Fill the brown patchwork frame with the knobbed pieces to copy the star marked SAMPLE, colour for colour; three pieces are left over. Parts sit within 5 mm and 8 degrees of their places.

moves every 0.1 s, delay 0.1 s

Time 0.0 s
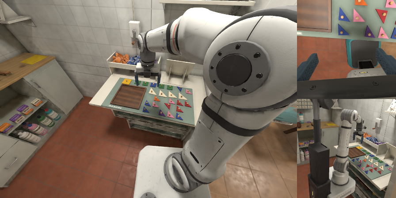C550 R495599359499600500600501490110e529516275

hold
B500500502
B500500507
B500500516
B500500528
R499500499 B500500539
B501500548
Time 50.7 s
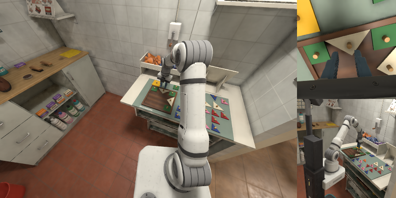C550 R533649407499600501581501441029e534540327

R563499472500522499500
R563498474500522499500
R563498476500523499500
R563499475499523500500
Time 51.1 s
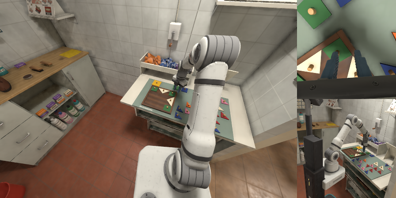C550 R560649395500600501557501418029e546535320

R563501475499523500500
R563503474500523499500
R562504474500522499500
R562505474500522499500
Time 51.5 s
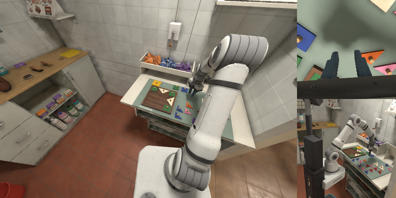C550 R587649383500600501526501403029e558534315

R555507478500519500500
R543508483500515500500
R527506489499510499500
R514505494499505499500
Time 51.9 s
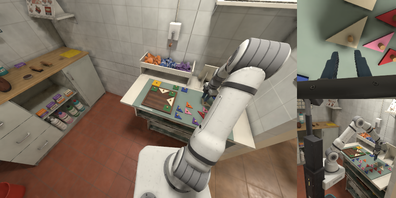C550 R610652374499600501498501400029e569536312

R505503497
hold
hold
hold
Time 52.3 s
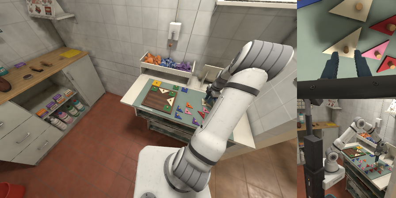C550 R613653372500600500493500400029e571537312

hold
R500508501
R500515501
R500517501
R500514499
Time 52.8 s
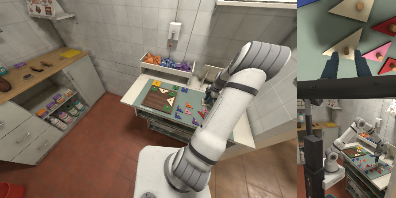C550 R613656372500600500493500400029e572538313

R500509499
R500505500
R500502500
hold
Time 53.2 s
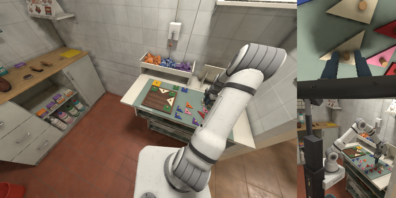C550 R613661372500600500493500400029e573540315

R500500500500500500471
hold
hold
hold
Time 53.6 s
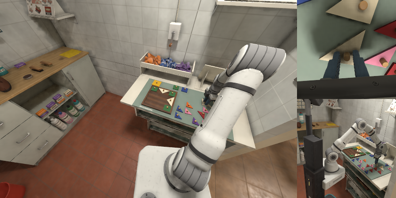C550 R613661372500600500493500400019e573540315

hold
hold
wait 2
R500482500
R498465500
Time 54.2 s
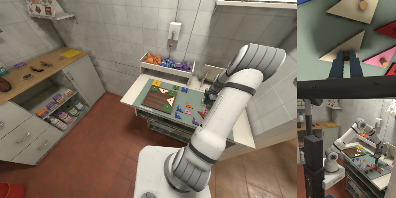C550 R613661372500600500493500400011e573540315

R492462501500496500500
R483473504500490500500
R467486508500481500500
R451494510500472500500
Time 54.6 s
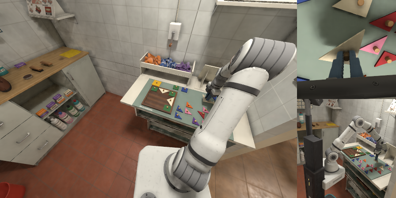C550 R610648373500600501500501400011e568534310

R439498511500464500500
R432499513500460500500
R430499513500458501500
R431500512500457501500
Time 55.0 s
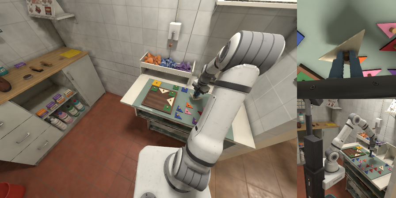C550 R585646378501600501548500412011e556530310

R431500512500457501500
R429499513500457501500
R428500513500457500500
R428501514500458500500
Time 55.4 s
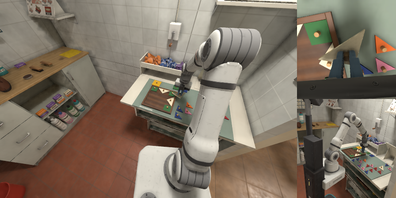C550 R555646384500600501591500458011e543529312

R428503515500458501500
R429504516500458501500
R433507515500459501500
R439510513500463501500
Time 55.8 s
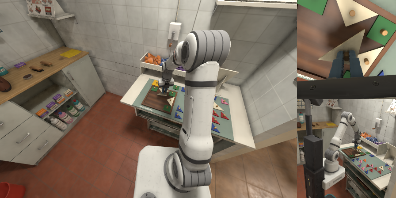C550 R525647390500600500598500519011e530532316

R454511510500472501500
R468511508500481500500
R483508505500490500500
R494506502500496501500
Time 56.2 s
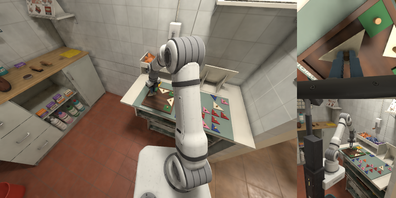C550 R506651394500600500583500556011e521537322

R500503501
hold
hold
hold
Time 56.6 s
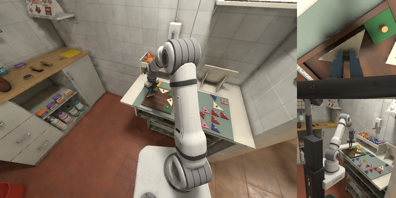C550 R503653395499600500579501561011e520538323

R500505500
R499510500
R499513500
R500511500
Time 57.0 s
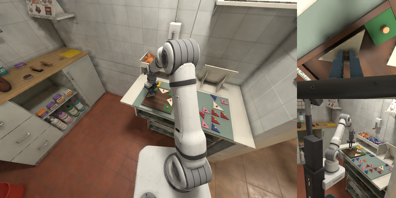C550 R502655396499600500579501561011e520539324

R500508500
R499505501
R498503502
R498501503
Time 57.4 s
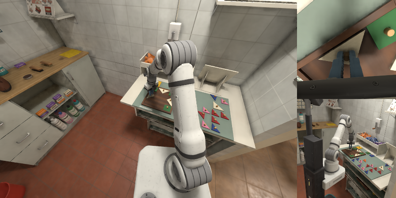C550 R502659396499600500579501561011e519541326

hold
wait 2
R500500499500500500514
R500500500500500500512
hold
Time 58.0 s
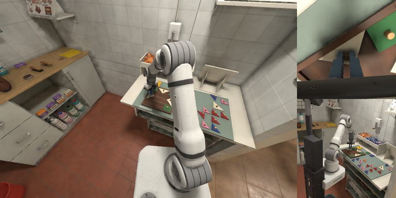C550 R502659396499600500579501561011e519541327

hold
hold
hold
R500493499
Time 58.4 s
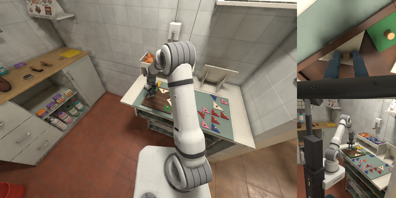C550 R502659397499600500579501561023e519542327

R500480500
R503474501500502500500
R510478504500505500500
R522486509500511500507
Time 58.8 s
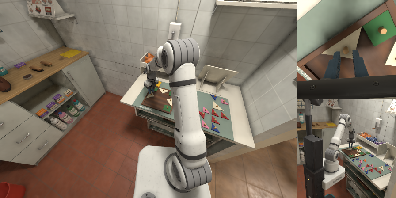C550 R503652397499600500580501559023e520539324

R536494515500518500500
R548499520500525500500
R557500524500529500500
R561500525500531499500
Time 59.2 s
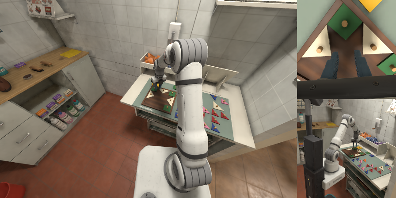C550 R519649404499600500594501533030e527539325

R562500525500532499500
R561503525500532500500
R561506524500531500500
R554507521500527499500
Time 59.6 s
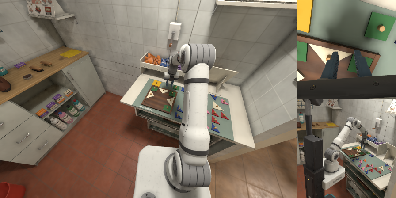C550 R546650414499600500599501487030e539545332

R542507517500521499500
R527506512501514499500
R514504506501507500500
R505502502
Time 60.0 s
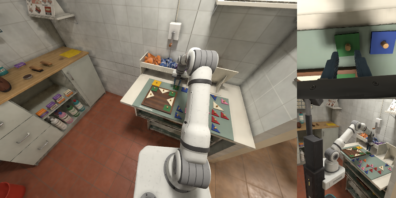C550 R562653420499600500592501460030e548553338

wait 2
R500500500
hold
R500504500
R499510500
